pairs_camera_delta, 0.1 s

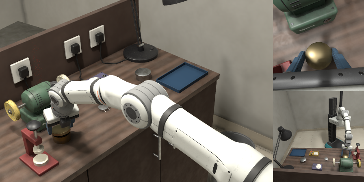R -270 128 1462, -19 55 82, 87 -29 40, 68. Camera 1763, -3 -83 -56

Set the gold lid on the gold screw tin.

position x=+7 y=+4 z=-6 rotation rx=-0.1 ry=+0.0 rz=+0.0 grip=-10
